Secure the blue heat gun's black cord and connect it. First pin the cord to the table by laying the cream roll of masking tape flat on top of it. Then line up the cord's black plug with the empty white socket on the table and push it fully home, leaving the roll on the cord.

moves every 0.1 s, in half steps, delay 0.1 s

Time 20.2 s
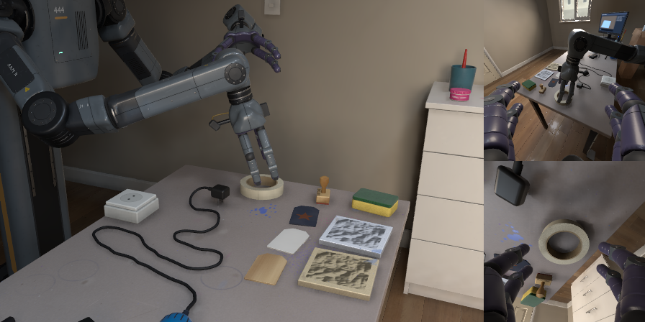C519 R510605549529596503490500599121t522429676i522570676m478570676r478429676e390569526 L501549608509539408401508494151t522588676i522412676m478412676r478588676e424588712

R500542500
R500536500
R500524500
R500512500
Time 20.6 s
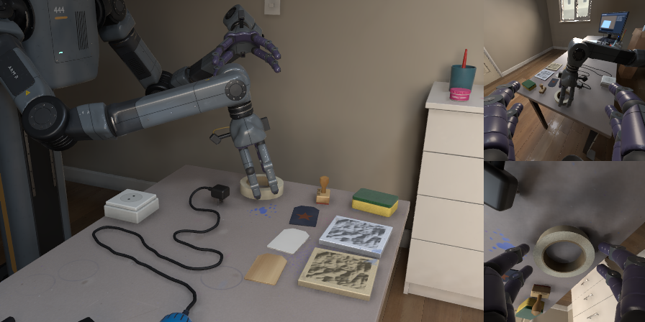C519 R510614549528596502490501599121t522429676i522570676m478570676r478429676e389571527 L501549608509539408401508494151t522588676i522412676m478412676r478588676e424588712

hold
Ri500501500
Rt500508500i500496500m500496500r500504500
R498502499500500500500t500507500
Rt500505500m500496500
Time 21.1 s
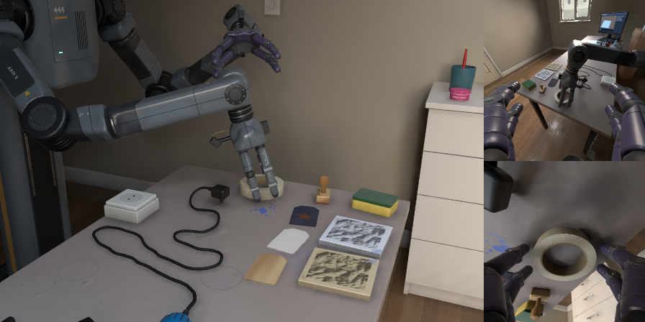C519 R510615549528596503490500599120t522431676i522570676m478570676r478430676e389571527 L501549608509539408401508494151t522588676i522412676m478412676r478588676e424588712

Ri500495500m500495500r500504500
Ri500495500r500504500
Rt500501500i500495500m500495500r500504500
Rt500502500i500494500m500495500r500504500
R500500500t500503500i500494500m500495500r500504500
Ri500494501m500495500r500504500
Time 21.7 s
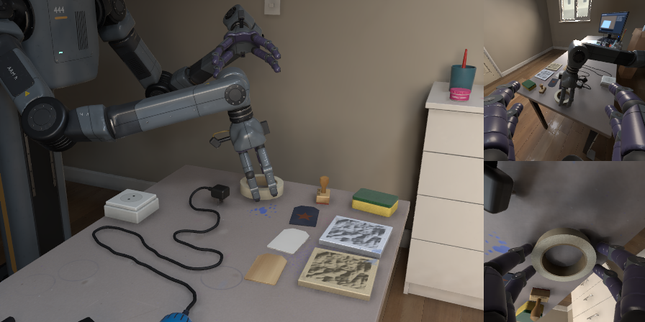C519 R510615549528596503490500599109t522437676i522564675m478561676r478438676e389571527 L501549608509539408401508494151t522588676i522412676m478412676r478588676e424588712

Rt500503500i500494501m500499500r500504500
Rt500503500i500494501r500499500
Rt500503500m500501500r500499500
Rt500498500i500495500
hold
Ri500495500
Rt500496500i500508500m500505500r500496500
R500498500499500502500i500509500
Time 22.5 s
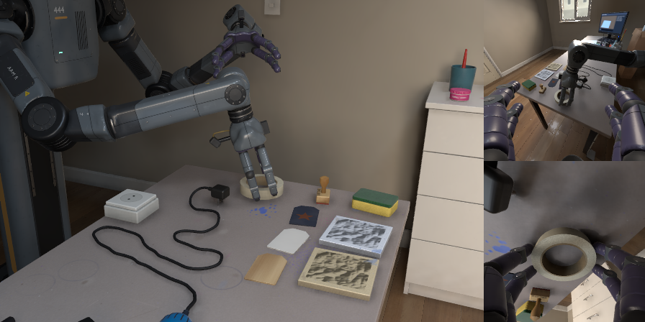C519 R510615549528596503490500599102t522438676i522559676m478561676r478438676e389571527 L501549608509539408401508494151t522588676i522412676m478412676r478588676e424588712

R500496500t500507500i500501500m500495500r500505500
Rt500508500i500501500m500495500r500504500
Ri500501500r500504500
Rt500498500i500502500m500501500r500505500
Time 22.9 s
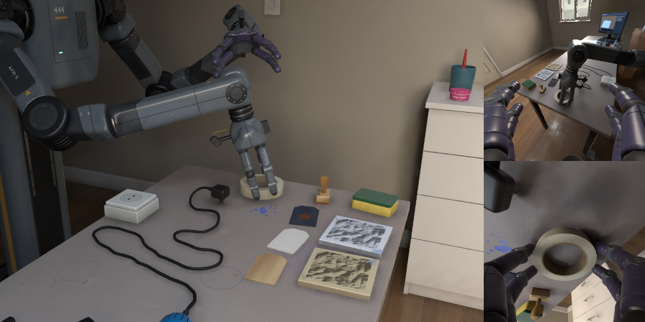C519 R510615549527596503490500599104t522441676i522563676m478561676r478439676e390571527 L501549608509539408401508494151t522588676i522412676m478412676r478588676e424588712

Rt500497500m500499500
Rt500497500m500499500
Rt500504500i500492500m500492500r500507500
Rt500511500i500483501m500482500r500515500
Rt500516500i500475500m500474499r500523499
Ri500479500
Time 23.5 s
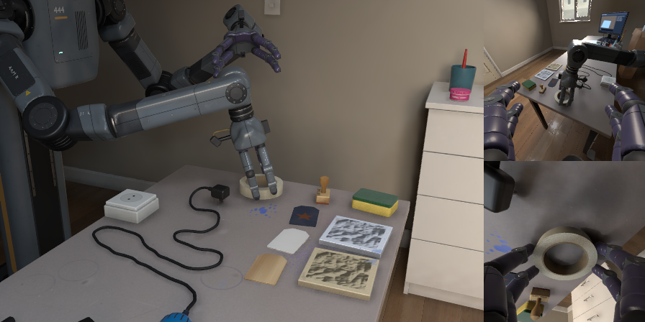C519 R510615549527596503490500599100t522441676i522560676m478560676r478443676e390571527 L501549608509539408401508494151t522588676i522412676m478412676r478588676e424588712

Rt500509500i500487500m500484500r500516499
Rt500503500i500497500m500496500r500505500
Rt500499500i500502500m500502500r500499500
Rt500497500i500503500m500503500r500498500
Rt500496500i500504500m500504500r500496500
Rt500495500i500505500m500505500r500495500
R500500500t500494500i500506500m500506500r500491500
Ri500504500r500493500
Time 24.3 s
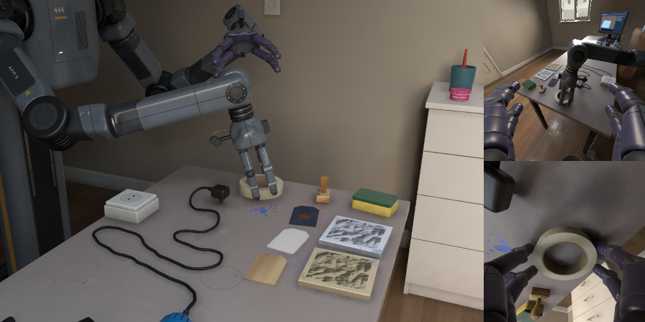C519 R510615549527596503490500599107t523437676i522563676m478563676r478439676e390571527 L501549608509539408401508494151t522588676i522412676m478412676r478588676e424588712

Rr500496500
hold
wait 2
R500500500499500502500
R500500500500500504500
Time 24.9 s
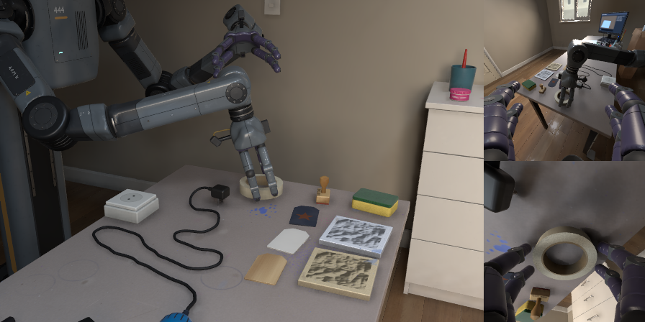C519 R510615549527596503490500599115t523433676i522567676m478567676r478433676e390571527 L501549608509539408401508494151t522588676i522412676m478412676r478588676e424588712

R502500501500500507500
hold
hold
Rt499502500
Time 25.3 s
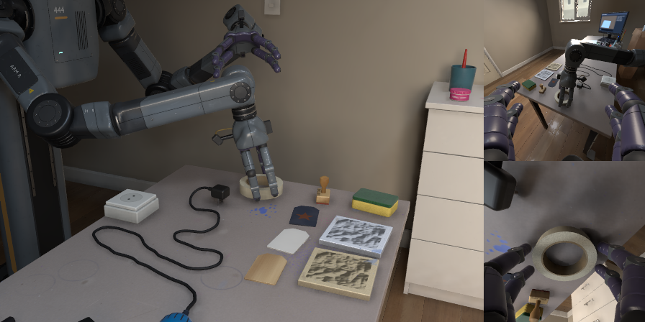C519 R510615549523597503490500599115t523433676i522567676m478567676r478433676e392570528 L501549608509539408401508494151t522588676i522412676m478412676r478588676e424588712

Rt499507500i500496500m500496500r500504500
Rt500506500
Rt500503500m500496500r500504500
Ri500496500m500495500r500504500
Ri500496500r500504500
Rt500501500m500495500r500504500
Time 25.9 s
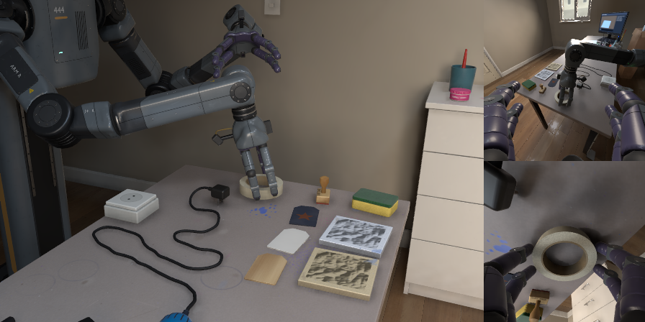C519 R510615549523597503490500599105t522438676i522562676m478562676r478438676e392570528 L501549608509539408401508494151t522588676i522412676m478412676r478588676e424588712

Rt500502500i500496500m500495500r500505500
Rt500503500i500496500r500505500
Rt500499500i500501500m500501500
Rt500503500i500495500m500494500r500506500
Rt500510500i500485500m500484500r500515500
Rt500516499i500476498m500475498r500523498
Rr500524498
R500492500t500515499
R500480500i500478499
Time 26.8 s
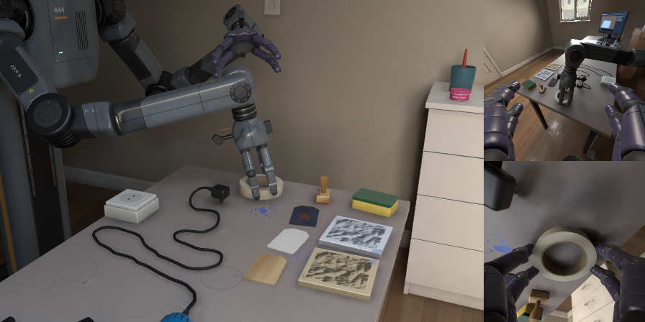C519 R510615549523597503490500599098t522441676i522558676m478557676r478443676e392570528 L501549608509539408401508494151t522588676i522412676m478412676r478588676e424588712

R499464497m500478499
R498446496
R492428490500504500500e506472478
R484416476500510500500e501464463
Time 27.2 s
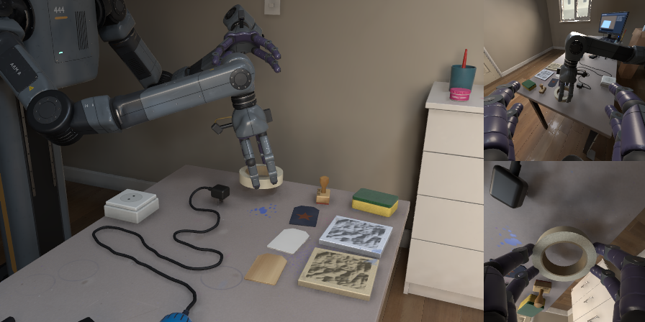C519 R510608549523597503490500599098t522441676i522558676m478557676r478443676e393567527 L501549608509539408401508494151t522588676i522412676m478412676r478588676e424588712

R469426454500516500500
R454444433499522502500e466476447
R444468418501526503500e451478441
R441488411502526501500
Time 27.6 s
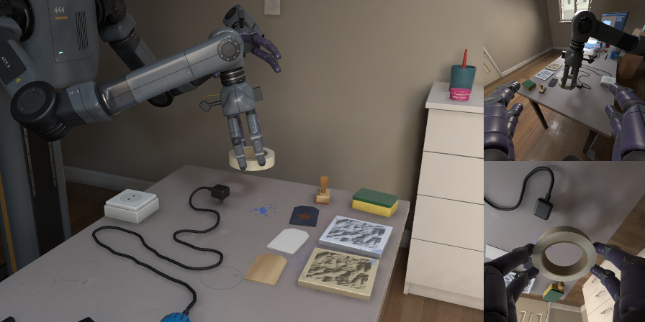C519 R502591537524597498504501600098t522441676i522558676m478557676r478443676e389561517 L501549608509539408401508494151t522588676i522412676m478412676r478588676e424589712

R439500410502524501500
R441500411500524500500
R441502411499526502500
R439502410501526503500
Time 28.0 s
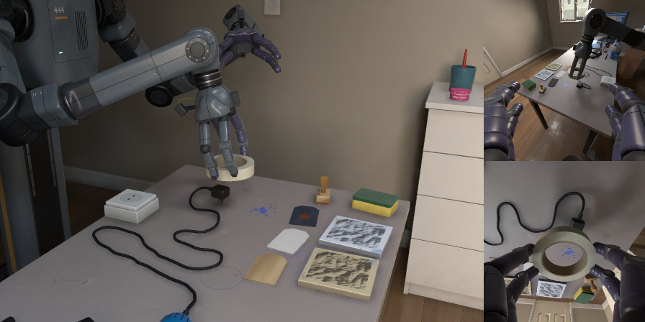C519 R489591517524597494524500597098t522441676i522558676m478557676r478443676e375560507 L501549608509539408401508494151t522588676i522412676m478412676r478588676e424589712

R441502411502524501500
R441502411500524500500
R441502411499526502500
R440500413499526502500e447492483
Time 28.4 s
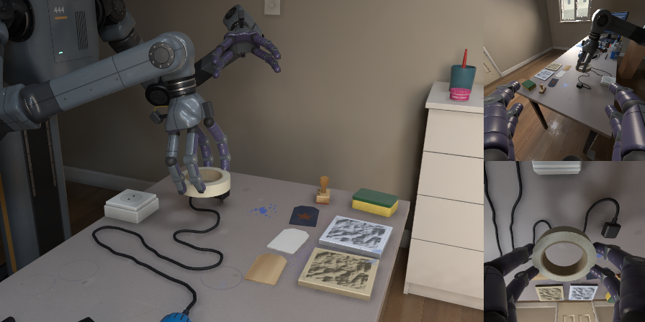C519 R476591497522597490542499591098t522441676i522558676m478557676r478443676e361559500 L501549608509539408401508494151t522588676i522412676m478412676r478588676e424589712

R440502413499524502500
R441504411500524500500
R443510412500526500500
R443522415499526502500
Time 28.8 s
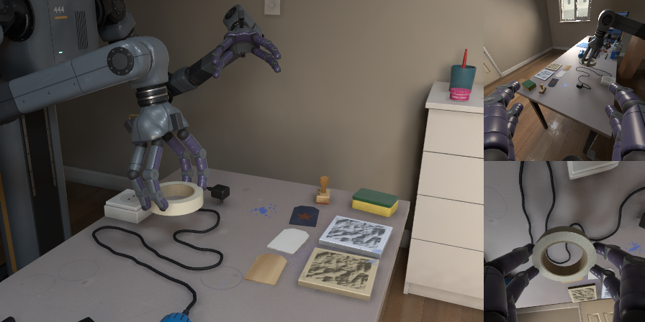C519 R462592477520597486559499581098t523441676i522558676m478557676r478443676e349557496 L501549608509539408401508494151t522588676i522412676m478412676r478588676e423588712

R452542427499522502500
R463562445499516502500
R476570467499510502500
R490566485
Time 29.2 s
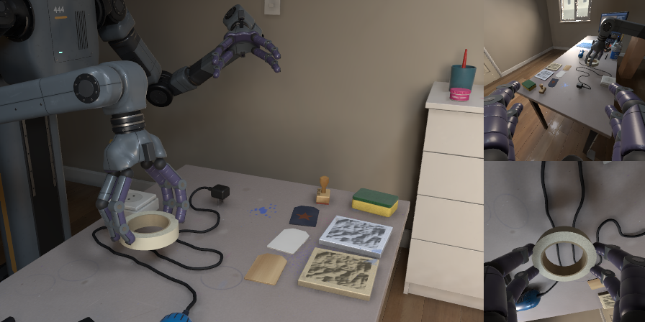C519 R453603462516597484570500571098t523441676i522558676m478557676r478443676e340555494 L501549608509539408401508494151t522588676i522412676m478412676r478588676e423588712

R498550496
R499532502t499513500i501479499m501479499r501522499
R499516502499500497500t500506500i500490500m500490500r500511500
Rt500499500i500501500m500500501r500499500
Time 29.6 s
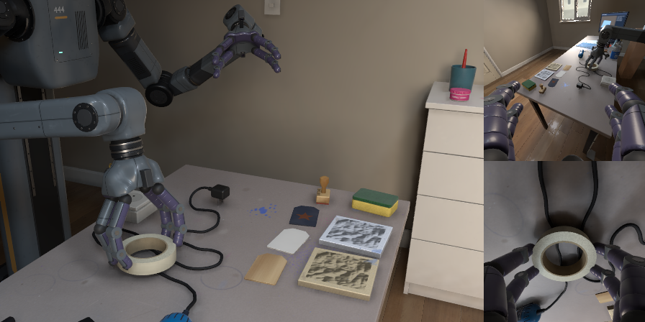C519 R452613461516597483571500571098t522441676i522558676m478557676r478443676e338558496 L501549608509539408401508494151t522588676i522412676m478412676r478588676e423588712

Rt500498500i500502500m500502500r500498500
Rt500497500i500503500m500503500r500497500
Rt500497500i500503500m500503500r500497500
Rt500492500i500509500m500509500r500491500
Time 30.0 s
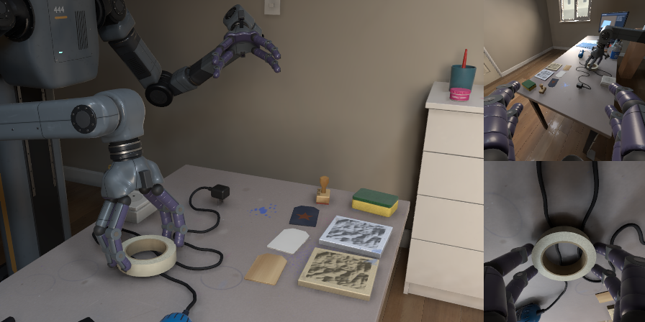C519 R452613461517597483571500571104t523438676i522561676m478560676r478440676e338558496 L501549608509539408401508494151t522588676i522412676m478412676r478588676e423588712

Rt500490500i500511500m500512500r500488500
Rr500491500
Rt500497500i500504500
Rm500501500
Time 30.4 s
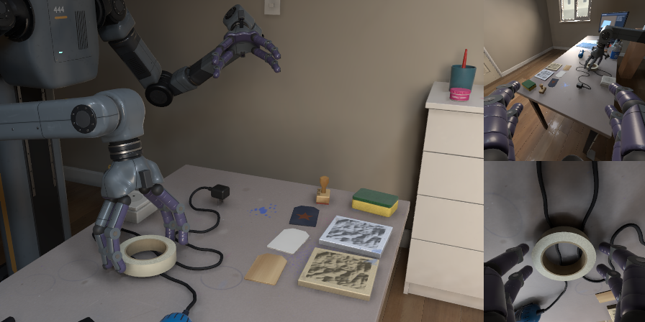C519 R452613461517597483571500571124t523428676i522571676m478571676r478429676e338558496 L501549608509539408401508494151t522588676i522412676m478412676r478588676e423588712

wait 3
R500498500
R500480500
R502458501t499501500m500501500e507496497
R501436505502498504500i500499500m500499500r500501500
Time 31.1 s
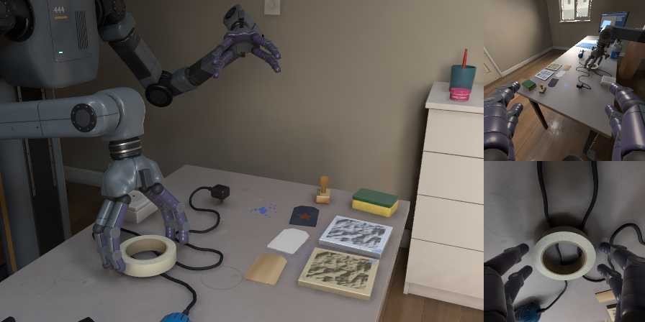C519 R452612461517597483571500571124t523429676i522571676m478572676r478429676e338557496 L501549608509539408401508494151t522588676i522412676m478412676r478588676e423588712

R506420513505496508500t500505500i500497500m500497500r500504500
R515416530506494513500t500511500i500489500m500489500r500511500
R523424551509492517500t500511500i500489500m500489500r500512500
R533444569510492518500t500508500i500489500m500489500r500512500
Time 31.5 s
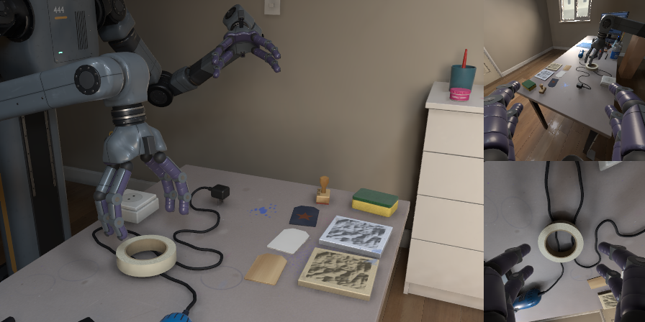C519 R453596464512598487569501573115t522434676i522568676m478568676r478433676e344554494 L501549608509539408401508494151t522588676i522412676m478412676r478588676e424588712

R539466584513492517500t500504500i500489500m500489500r500512500e572482504
R541486592513492517500t500503500i500488500m500489500r500512500e564466498
R541498592511492516500t500505500i500488500m500489500r500512500e560464501
R539504591511490516500t500507500i500488500m500488500r500512500e562466505
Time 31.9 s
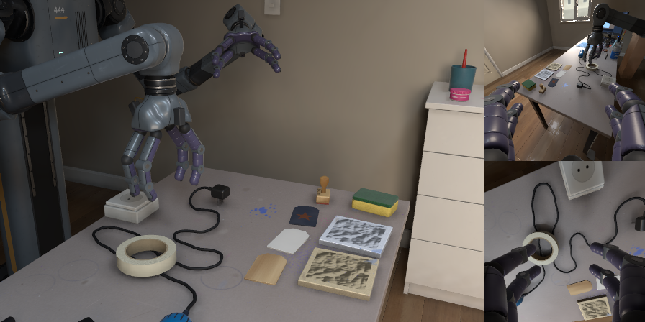C519 R461587482500600496564503577093t522442676i522554676m478554676r478448676e359550494 L501549608509539408401508494151t522588676i522412676m478412676r478588676e424588712

R541504592512490514500t500509500i500488500m500488500r500512500e562468509
R542504590514492515500t500509500i500488500m500488500r500511500e566464514
R541508592514492515500t500511500i500495500m500495500r500505500e568464519
R539512591515492514500t500512500i500495500m500494500r500504500e566468523
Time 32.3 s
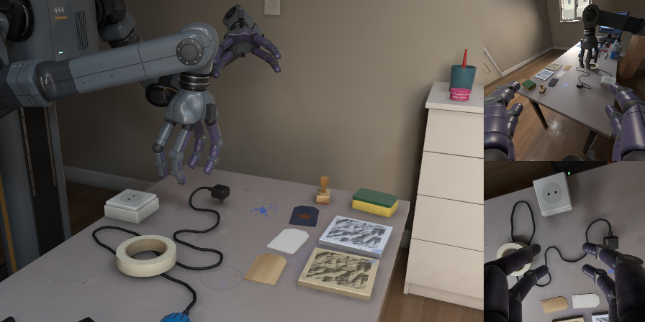C519 R469588503487599504558504581069t522451676i522540676m478541676r478461676e374542497 L501549608509539408401508494151t522588676i522412676m478412676r478588676e424588712

R538518588513492513500t500503500i500498500m500498500e564474529
R535524579512492512500t500503499i500490498m500490498r500509498e561486534
R531526570513492510500t500504500i500499500m500498500r500501500e554504539
R524526549509496508500t500506499i500494499m500494499r500505499
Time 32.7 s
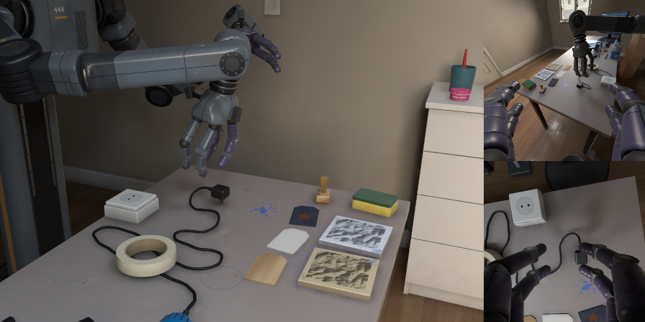C519 R477592523476596512552503585056t522460676i522535676m478535676r478466676e388536503 L501549608509539408401508494151t522588676i522412676m478412676r478588676e424588712

R514522532507498504500t500511498i500489497m500488497r500511497
R505510515t500501500i500501500m500499500r500499500
Rt500499501i500506501m500505501r500495501
Ri500509502r500491502
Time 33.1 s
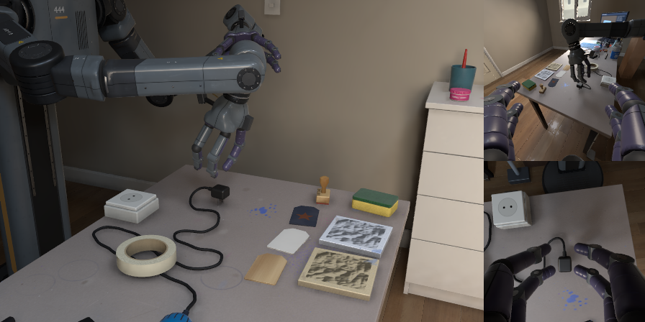C519 R481596531471594516550500587038t522469674i522526674m478526674r478474674e394538509 L501549608509539408401508494151t522588676i522412676m478412676r478588676e424588712

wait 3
R500500500
hold
hold
R500516500500498500500t500501500i500499500m500499500r500501500
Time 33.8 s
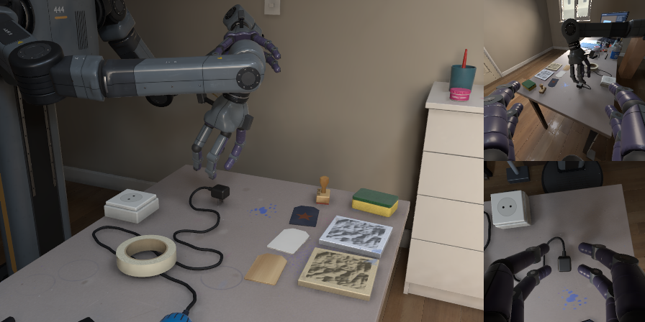C519 R481596531472595516550500587050t522465676i522534676m478534676r478466676e394538509 L501549608509539408401508494151t522588676i522412676m478412676r478588676e423588712

R500532500i500499500r500500501
R499540502501498503500t500504499i500495499m500495499r500505499
R497542501t500501500i500499500m500499500r500501500
R498538499500498500500t500504499i500495499m500495499r500505499
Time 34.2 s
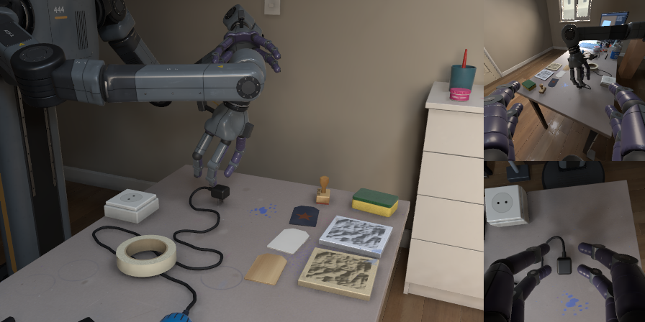C519 R481602531471594516549500587047t522467676i522533676m478533676r478467676e395540510 L501549608509539408401508494151t522588676i522412676m478412676r478588676e423588712

R501530498t500503501i500497501m500497501r500503501
R500518500t500511500i500489500m500489500r500511500
Rt500511501i500489501m500489501r500511501
Rt500502499i500497499m500497499r500503499
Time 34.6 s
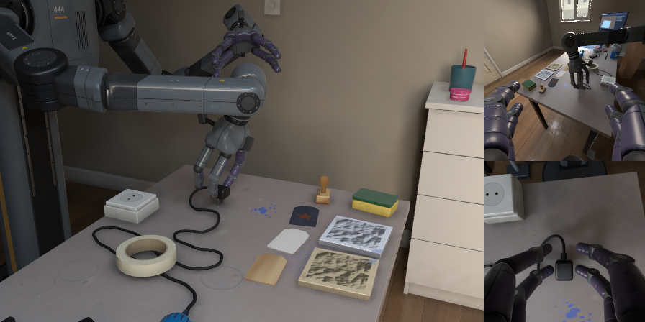C519 R481609531470594516548500588037t522472676i522528676m478528676r478472676e395542511 L501549608509539408401508494151t522588676i522412676m478412676r478588676e424588712

R500500500t500505497i500490496m500488495r500512495
Rt500511494i500482491m500478490r500523490
Rt500519493i500474489m500470487r500530487
Rt500514494m500470487r500530487
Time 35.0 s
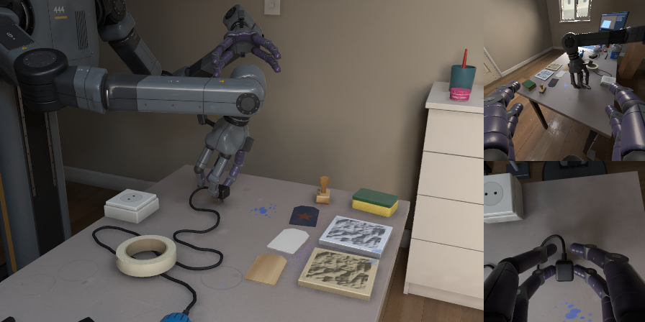C519 R481609531470594516548500588015t522481673i522515672m478524675r478476675e395542511 L501549608509539408401508494151t522588676i522412676m478412676r478588676e423588712

Rt500504498i500493497m500474489r500526489
R500490500i500496498m500474489
R500480500t500505498i500493497m500471488r500529488
R498468499
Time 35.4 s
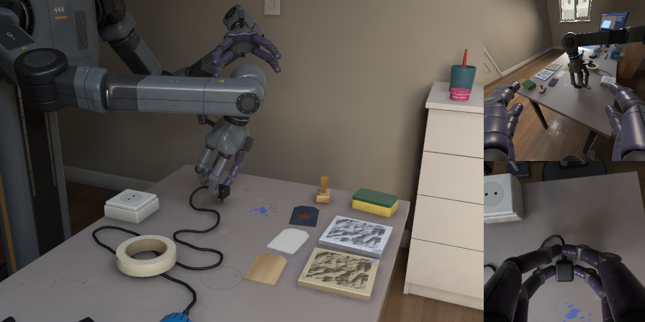C519 R481608531470594516548500588000t522489670i522504668m478523675r478476675e395542511 L501549608509539408401508494151t522588676i522412676m478412676r478588676e423588712

R498462499
R500458500r500530487
R502462501
R500478500
